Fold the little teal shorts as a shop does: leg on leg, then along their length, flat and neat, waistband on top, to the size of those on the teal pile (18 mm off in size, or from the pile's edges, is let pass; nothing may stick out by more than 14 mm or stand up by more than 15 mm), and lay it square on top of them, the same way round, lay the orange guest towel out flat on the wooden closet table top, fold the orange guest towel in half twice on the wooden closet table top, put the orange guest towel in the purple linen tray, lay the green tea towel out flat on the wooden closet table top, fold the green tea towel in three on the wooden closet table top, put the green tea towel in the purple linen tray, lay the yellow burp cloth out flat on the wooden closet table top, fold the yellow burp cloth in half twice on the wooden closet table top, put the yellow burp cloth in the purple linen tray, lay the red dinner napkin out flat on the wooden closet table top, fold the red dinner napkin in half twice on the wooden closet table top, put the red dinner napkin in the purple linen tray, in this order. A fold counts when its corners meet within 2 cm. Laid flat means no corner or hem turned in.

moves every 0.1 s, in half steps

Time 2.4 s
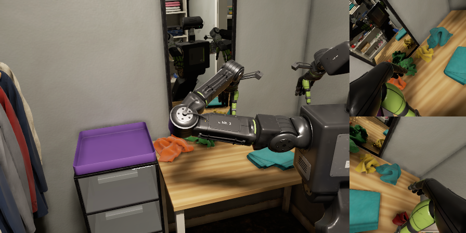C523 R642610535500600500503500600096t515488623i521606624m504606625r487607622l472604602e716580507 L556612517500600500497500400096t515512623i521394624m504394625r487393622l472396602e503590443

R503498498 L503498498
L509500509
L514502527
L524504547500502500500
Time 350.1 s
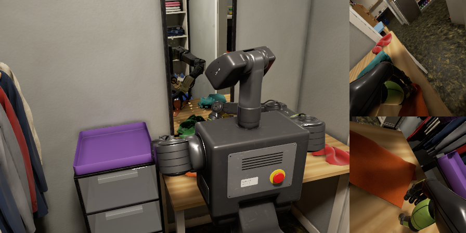C523 R531680552497599515424507436032t515524624i521571625m504571625r487572622l473574610e605619514 L582689497509600501401509487000t519447619i520436628m504455621r487452622l472449609e480639484

Ri500501500
hold
hold
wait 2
R502496499
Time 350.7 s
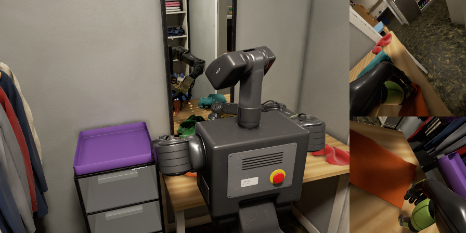C523 R531681552496599515424507436034t515522624i521572625m504571625r487572622l473574610e604620514 L582689497509600501401509487000t519447619i520436628m504455621r487452622l472449609e480639484

hold
hold
hold
R499506498498498501500
R497514500497498502500
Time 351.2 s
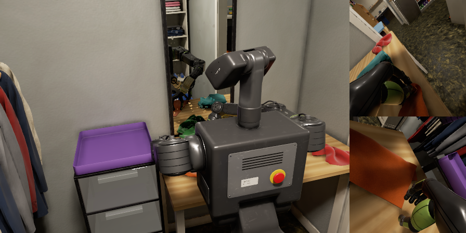C523 R531682552496599514424506435034t515522624i521572625m504571625r487572622l473574610e603620514 L582689496509600501401509487000t519447619i520436628m504455621r487452622l472449609e480639484

R494524499494498505500
R493528500493498508500
R494530499493496508500
R497526500492496506500
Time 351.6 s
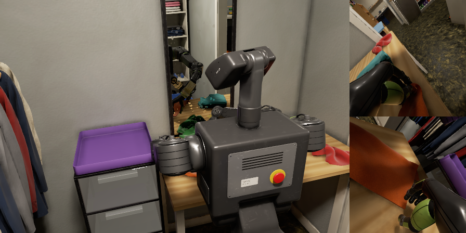C523 R530688553491599508426499433034t515522624i521572625m504571625r487572622l473574610e599625513 L582689497509600501401509487000t519448619i520436628m504455621r487452622l472449609e480639484

R499522498494498505500
R500518497496498505500
R502516496
R500514497r500498500l500499500
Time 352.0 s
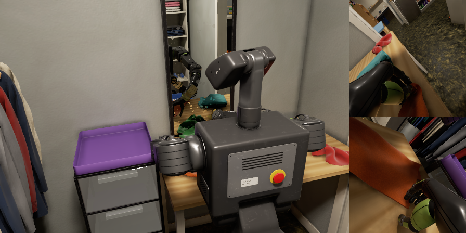C523 R530692553487599506426494432034t515522624i521571625m504571625r487572622l473574610e595628512 L582689496509600501401509487000t519448619i520436628m504455621r487452622l472449609e480639484

Rt500505500i500498500m500499500r500494500l500494500
R500510497t500510498i500496499m500497499
R498508497499500498500t501515497i500493499m500496499
R496508495t501512497i500494499
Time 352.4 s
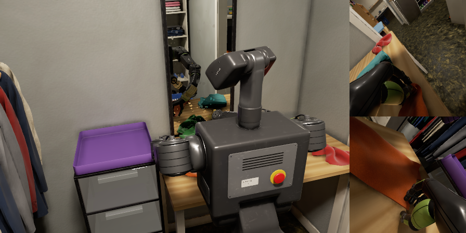C523 R529692552488599505427494432020t516533622i521568624m504568624r487567622l473568610e594628512 L582689496509600501401509487000t519448619i520436628m504455621r487452622l472449609e480639484

R499506496t501509498i500494499m500497499r500498500l500499500
R499506496t500503500i500496500m500498500r500497500l500497500
R498506494t499494503i500500501m500498501
R498504494t499494504i500500502m500498502r500496500l500496500
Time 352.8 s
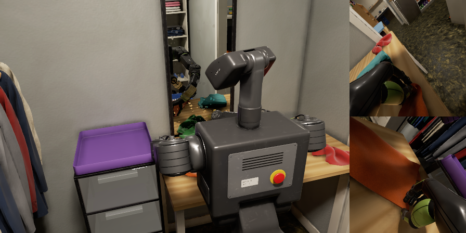C523 R528692552487599505427494432015t516534623i521563624m504565624r487564622l473566610e594628512 L582689496509600501401509487000t519448619i520436628m504455621r487452622l472449609e480639484

R498506494t499497502i500500501m500497501
R497506492t500501501i500499501m500496500r500495500l500495500
R496508491t500502500i500498501m500495500
R494508492t500504500m500495500r500495500l500495500
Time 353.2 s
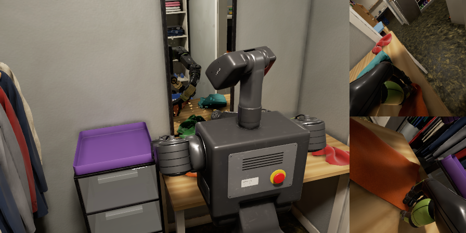C523 R528692551488599505426495433012t515533624i521559625m504560625r487559622l473561610e595628512 L583689496509600501401509487000t519448619i520436628m504455621r487452622l472449609e480639484

R494508492t500505500i500498501m500495500
Rt500505500i500498501m500495500r500494500l500494500
R498508494t500506500i500498501m500495500r500494500l500494499
Rt500508499i500496500m500495500r500494499l500494499
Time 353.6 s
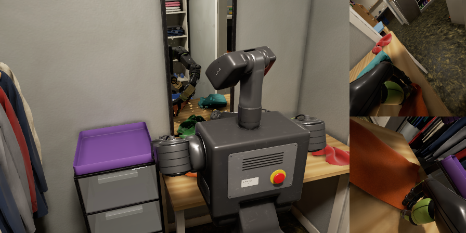C523 R527692550488599505426495432006t515534626i521556625m504554625r487552622l472554609e595628512 L583689496509600501401509487000t519448619i520436628m504455621r487452622l472449609e480639484

R499510496t500509499i500495500m500495500r500494499l500494500
Rt501510499i500495500m500495500
R500510497t501504499i500501500m500495500
Rt502511497i500496499m500498499
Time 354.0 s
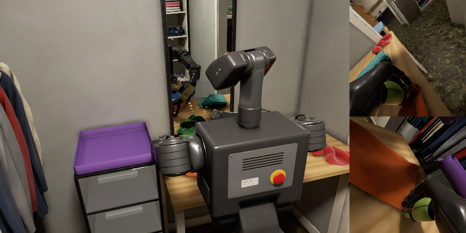C523 R527691550488599505426494432000t513537626i521554626m504548626r487547621l472549610e595628512 L582689496509600501401509487000t519448619i520436628m504455621r487452622l472449609e480639484

Rt503518494i500492497m500498498
Rt503524492i499488496m500497498
hold
hold
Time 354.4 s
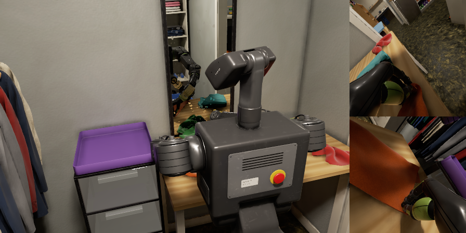C523 R526692550487599505427494432000t514547623i521550625m503550625r487547621l472549610e594628512 L582689496509600501401509487000t519448619i520436628m504455621r487452622l472449609e480639484

hold
R506496501500504500500 L497490502500496500500
R508482501499506498500e515486504 L494476505500492500500
R510460503497508500500e525476507 L489460508500488500500
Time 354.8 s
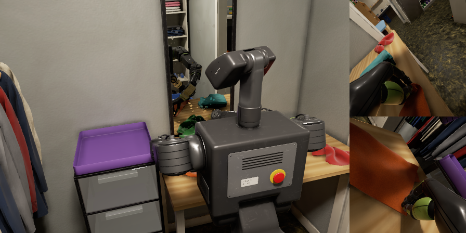C523 R527689550488599504425494435000t514548623i521551625m503550626r487547621l472549610e596627512 L582686497508600502402509483000t519448620i520436628m504455621r487452622l472449609e479638484

R508440501497510500500m501495497e530472508 L483446507500486500500
R515434504497512500500e533472508 L478438507500486500500
R516430508496514501500e528468507 L478434507500484500500
R517432513494518502500t502505498i500496498m501499499r500504500l500503500 L472436503500484500500
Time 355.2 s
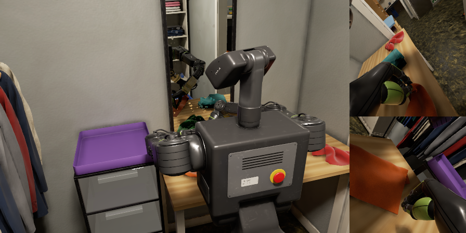C523 R531674553488599502418491444000t514548623i521551625m504550625r487548621l472549610e605619514 L576671499508600503405509471000t519448620i521436628m504455621r487452622l472449609e474631485

R518432514494522502500l500504500 L467436502502482499500
R522430516494526502500t502506497i500495498m500498499 L461434501502480496500
R526426518495532504500t502511495i499492497m500496498 L457432499502480496500
R528424522494534505500t502513495 L449428495502478496500
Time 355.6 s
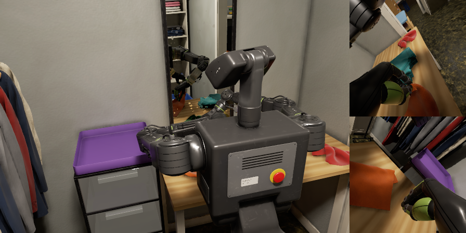C523 R536661557486599501409488461000t515548623i521551625m504550625r487551621l472553610e613615514 L569659500510599505410512458000t519448620i521436628m504455621r487452622l472449609e468627484

R532424524492534503500i499492497e539464496 L442428493502478496500
R534424522492534503500t502511496e539460496 L436430494504478495500
R533426518494534505500t502508496i499493497e544464493 L435434496504480495500
R531434509494534505500t502507497i499494498m500497499 L435442496502480496500
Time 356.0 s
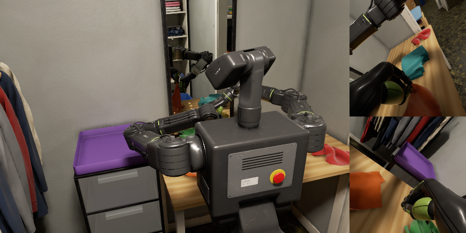C523 R543645561483599500402483486000t514548623i521551625m504550625r487551621l472553610e622607513 L555644499513599510418517445000t518448619i521436628m504455621r487452622l472449609e456621481

R532434504495534504500t502508497 L436440497502478496500
R536442498498534504500t502510496i499493497m501497498 L436444500502476496500
R538444494501534504500t502507497i499494497 L434446504503476498500e449464468
R541446488501534504500i499495498 L428448506503476498500
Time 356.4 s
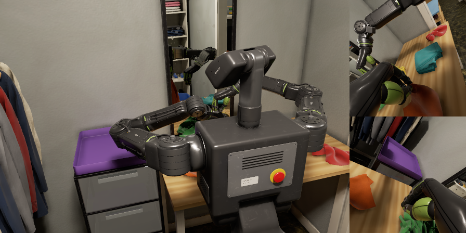C523 R551632561480598503403480512000t515548623i521551625m504550625r487551621l472553610e635601509 L541633500514598515430520432000t518448619i521436628m504455621r487452622l472449609e445614475

R541446485501534504500t502511495i499492497m500496498 L425450505503476498500
R543452484501534504500t502513495 L422452505503476498500
R543452484502534506500i499491496 L421450508503476498500
R540458483501534504500t502511496i499492497 L423456509503476498500
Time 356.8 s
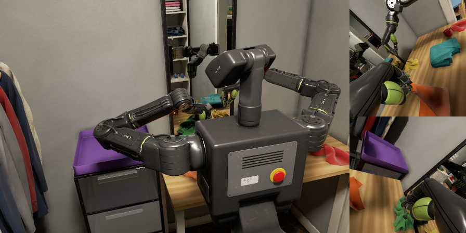C523 R560623559478597509410476536000t514549623i521550625m504550625r487551621l472553610e648596501 L524622502513597519444524421000t518448619i521436628m504455621r487452622l472449609e434609464

R537462483501534504500t502508496i499494497m500497498 L427462509503474498500
R530470480501534504500t502508497 L430470509503474498500
R525476477501534502500 L435476510502474499500
R521480467500534500500t503512495i499491497m501496498 L438482513500476500500
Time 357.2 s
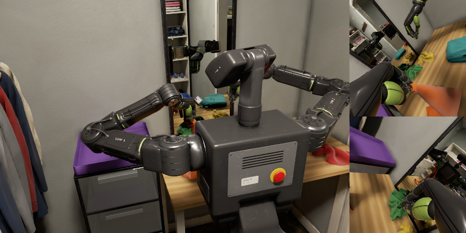C523 R566617555479597516422474557000t514549623i521551625m503550625r487551621l472553610e656592493 L510617505511597523460526412000t518448619i521436628m504455621r487452622l472449609e426606454

R518482460500536500500e523478471 L441482518501476502500
R516484454500536500500t502510496i499492497e520480473 L445484523501474502500
R513482446498534501500t502508497i499493497m500496499e517484475 L448484528500474500500
R512486439498534501500 L449486532500474500500
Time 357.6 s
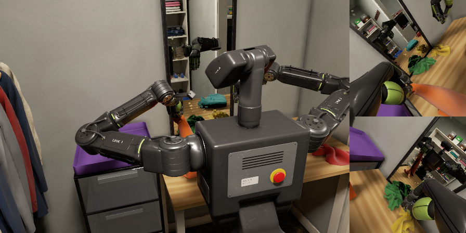C523 R570614545483597520440474576000t514549623i521551625m504550625r487551621l472553610e661589487 L498614511506597525477526406000t518448619i521436628m504455621r487452622l472449609e424605449

R510488436500534500500t502507497 L452488533500474500500
R504490445500528500500t502505498i500495498m501498499 L463492527501480502500e498490497
R501496457499520498500 L474496519501486502500
R499498476499510498500t502506497m501498498 L486498508500492500500
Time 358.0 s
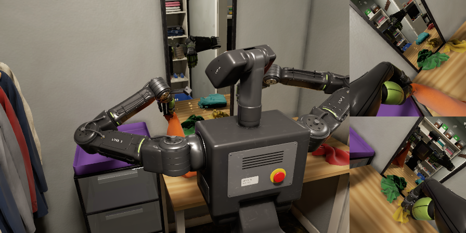C523 R571612534488596523455474585000t515548623i521551625m504550626r487551621l472553610e662586485 L490612516503597526490526404000t518448619i521436628m504455621r487452622l472449609e423603449

Rt502508497i499494498m500497498 L496498501
Rt502510496i499493497m500496498
Rt502511495i499492496
Rt502509496i499493497
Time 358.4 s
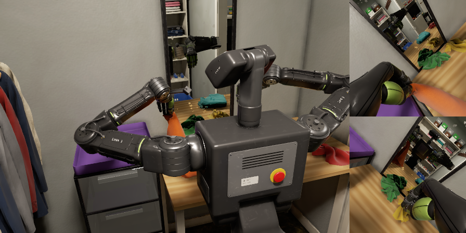C523 R571612534488597523455474585000t514549622i521550625m504550625r487551621l472553610e662586485 L490613516502597525491525404000t518448619i521436628m504455621r487452622l472449609e423603449

Rt502509496i499493497
Rt502511496i499492497
R498500497t502510496i499492497 L502498499
hold
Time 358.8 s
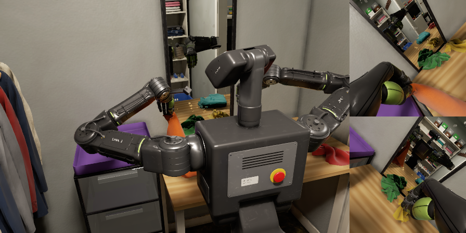C523 R571613534488597523455474585000t514549622i522550625m504550625r487551621l472553610e662586485 L490613516502597525491526404000t518448619i521436628m504455621r487452622l472449609e424603449

Rt502507497i499494498m500497498
hold
Rt502506497
Rt502507497
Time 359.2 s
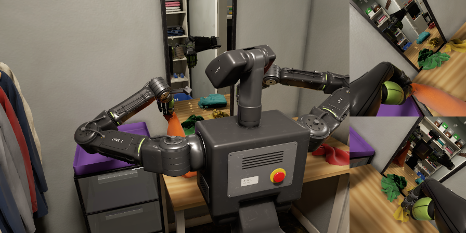C523 R571613534488597523455474585000t514549622i522550625m503550625r487551621l472553610e662586485 L490613516502597525491526404000t518448619i521436628m504455621r487452622l472449609e424603449

Rm501497499
Rt502509496i499493497
hold
Rt502508497i499494497
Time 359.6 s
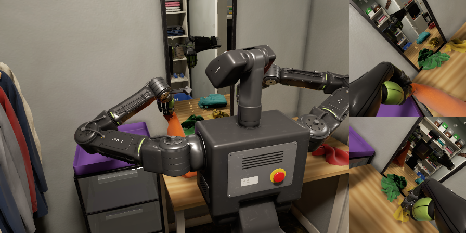C523 R571613534488597523455474585000t514549622i522550625m504550625r487551621l472553610e662586485 L490613516502597525491526404000t518448619i521436628m504455621r487452622l472449609e424603449

Rt502509496i499494497m500496498
Rt502510496i499493497
hold
Rm501496498
Rt502509496
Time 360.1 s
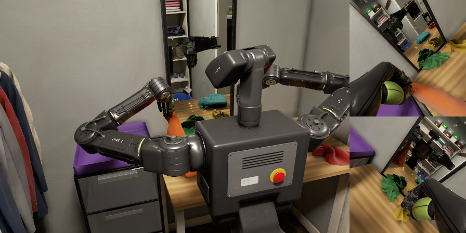C523 R571613534488597523455474585000t514550622i522550625m503550625r487551621l472553610e662586485 L490613516502597525491526404000t518448619i521436628m504455621r487452622l472449609e424603449

hold
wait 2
Ri498493497
hold
Rt502510496
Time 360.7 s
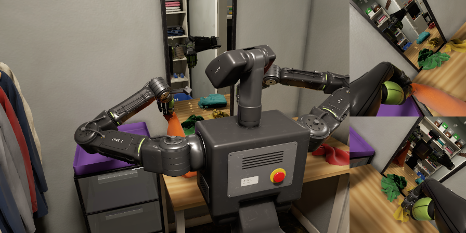C523 R571613534488597523455474585000t514549622i521550625m504550625r487551621l472553610e662586485 L490613516502597525491526404000t518448619i521436628m504455621r487452622l472449609e424603449

hold
hold
Rt502509496
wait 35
R505500504500496500500 L499484506503502500500
R508504511500490500500t502502499i500497499m500500499r500502500l500502500 L496470515504504499500
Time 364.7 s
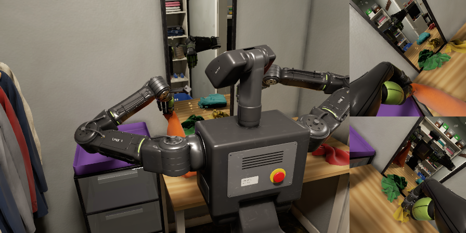C523 R571613535488597523453474584000t514549622i521550625m504550625r487551621l472553610e662586485 L490611518503596527490527404000t518448619i521436628m504455621r487452622l472449609e424603449

R511510519499484498500t501492501i500504500m500505500r500506500l500505500 L493454528506506498500
R513514525498478497500t501488502i500506500m500507500r500506500 L489444535508508497500
R514514529497476500500t501485502i500509500m500508500r500508500l500507500 L487440539509510499500
R514514529497476500500t501489502i500506500r500505500 L488440541509510499500
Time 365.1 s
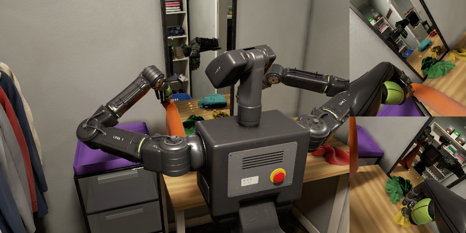C523 R574616541485597519440476576006t515537624i521558625m504558625r487559621l473560610e664590483 L488599526506595531484532406000t518448619i521436628m504455621r487452622l472449609e425601452

R514512529499476498500t500491500i500507500m500507500r500506500l500506500 L491440539509510499500
R513512528499476498500t500494500i500506500m500506500r500505501l500506500 L493440538509510499500
R513512525499476498500t500494500i500506500m500506500r500505501l500506500 L493442535508510497500
R513512525499476498500t500494500i500506500m500505500r500506500l500506500 L489448533508510497500
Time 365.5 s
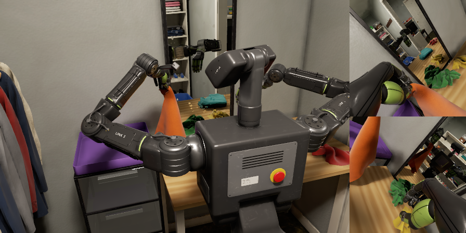C523 R577619547484598514427478565021t515529624i521565625m504565625r487565622l473567610e665592483 L486587535510593535477537410000t518448619i521437628m504455621r487452622l472449609e428597456

R511512525498476497500m500504500l500505500 L490454530509510499500
R508512521499476496500t500494500i500505500m500505500r500506500l500506500 L493458528509510499500
R507514520500476497500 L494462522509510499500
R507512517499478498500t500495500i500505500m500505500r500505500l500505500 L493468518509510499500
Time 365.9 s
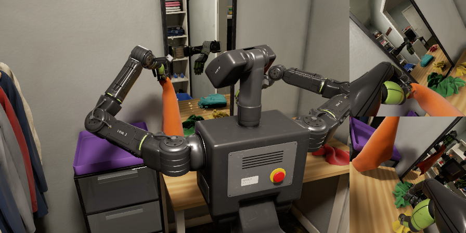C523 R579623552484598510416481551032t515523624i521571625m504570625r487572622l473573610e663594486 L485579541514591540471542414000t518447619i521437628m504455621r487452622l472449609e431595460

R505510514499478498500 L495476511510510497500
R503510510499476498500t500497500i500503500m500503500r500503500l500503500 L496484505508510497500
R502510506499480498500 L497492502504508499500
R502512506499486498500 L498496501503508500500
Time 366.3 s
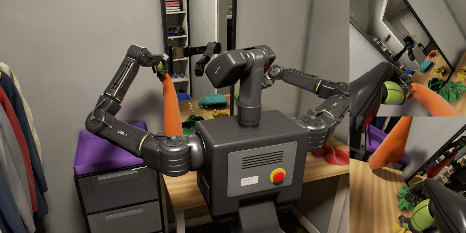C523 R579625554484598507409482538039t515520624i521574625m504574625r487575622l473577610e660596490 L484576543517589543466546418000t518447619i521437628m504455621r487452622l472449609e431596460

R501512504500490497500 L500498497501510502500
R501508504500492497500 L502498496498510504500
R500508503500494500500e491496509 L503498498498510504500
R500508503500494500500 L505498496497510502500
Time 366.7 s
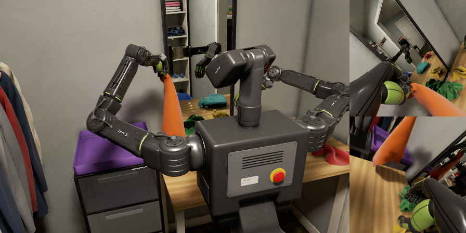C523 R580628556484599505407483532039t515520624i521574625m504574625r487575622l473577610e659596491 L485576543518590540459544421000t518447619i521437628m504455621r487452622l472449609e432596461

R500508503502494499500 L505500496497508502500
R500508503500494500500 L506500498498508504500
R500510503500494500500 L506500498498508504500
R500510503500492497500 L508500497497510502500
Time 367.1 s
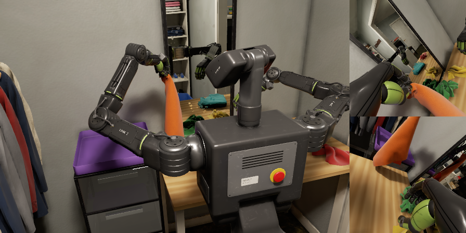C523 R580631557485599505405484527039t515520624i521574625m504574625r487575622l473577610e657597493 L486577543519591537452541423000t518447619i521437628m504455621r487452622l472449609e433595463

R500510503500492497500 L509500496498510504500
R500510503500494500500 L509502496498510504500
R498510501500494500500 L510504493498508504500
R498510501500494500500 L511504495498508504500e505494504
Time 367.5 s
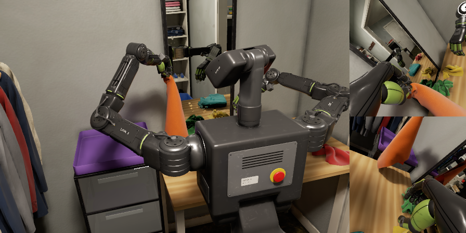C523 R579633558485599504404484523039t515520624i521574625m504574625r487575622l473577610e656598494 L488578542518592534446538425000t518447619i521437628m504455621r487452622l472449609e434595464

R497510502500492500500 L512504496497510502500
R500508503502492499500 L514504495497510502500
R498506504502494499500 L515506494498510504500
R497510502499494498500 L515508494498508504500
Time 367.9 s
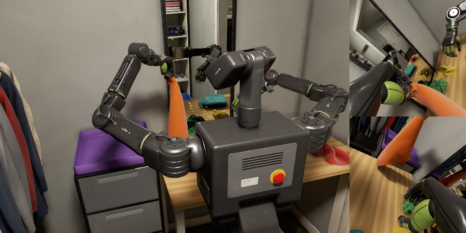C523 R579636559485599503403485517039t515520624i521574625m504574625r487575622l473577610e654600496 L491580542518593531440535428000t518447619i521437628m504455621r487452622l472449609e435594465

R497510502499494498500 L517510493497508502500
R498508501502492499500 L518510494497510502500
R497508500502492499500e492498506 L518510494498510504500
R496508501500494500500 L518510494498508504500
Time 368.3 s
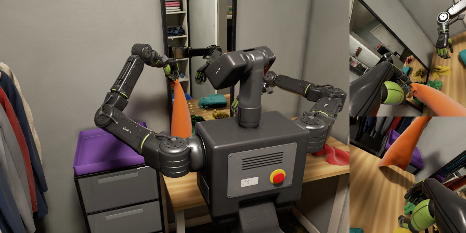C523 R579638560486599503402486512039t515520624i521574625m504574625r487575622l473577610e653600497 L495582541518594528434532432000t518447619i521437628m504455621r487452622l472449609e437595467

R496508501500494500500 L520512493498508504500
R496508501499494498500 L519514491497508502500
L512508493498506501500
R499500498500498500500
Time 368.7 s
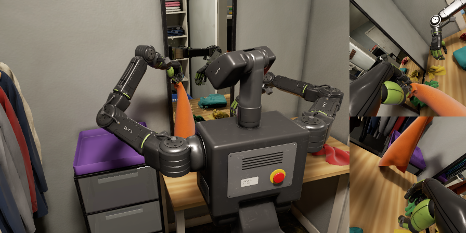C523 R578640560486599502401486509039t515520624i521574625m504574625r487575622l473577610e651601499 L499585540517595525431530434000t518447619i521437628m504455621r487452622l472449609e438596469

L501498494
hold
hold
hold
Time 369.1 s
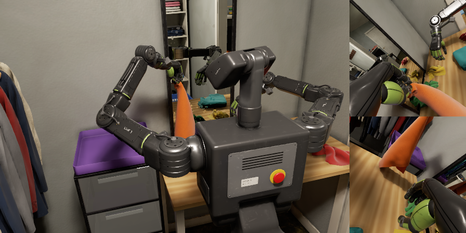C523 R578640560486599502401486508039t515520624i521574625m504574625r487575622l473577610e651601499 L499585540517595526431530435000t518447619i521437628m504455621r487452622l472449609e438596468

hold
hold
L498496497
hold
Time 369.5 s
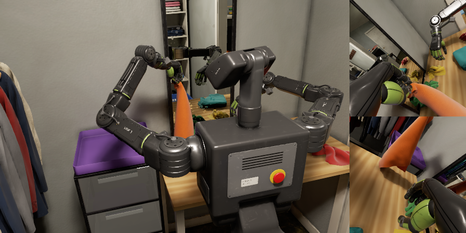C523 R578640560486599502401486509039t515520624i521574625m504574625r487575622l473577610e651601499 L498585540517595526431530434000t518447619i521437628m504455621r487452622l472449609e438596468

L499498498
L499498498
hold
hold
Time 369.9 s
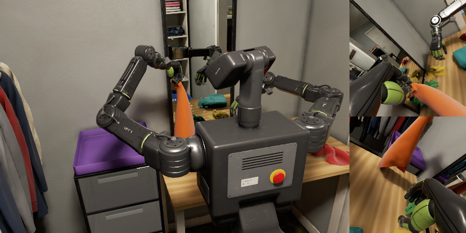C523 R578640560486599502401486509039t515520624i521574625m504574625r487575622l473577610e651601499 L498585540517595526431530434000t518447619i521437628m504455621r487452622l472449609e438596468

R499500498502498499500 L508504494498504501500
R497504500502496499500 L517512493498506504500
R496508501500494500500 L523518491498508504500
R494508502500492500500 L525518489498510504500
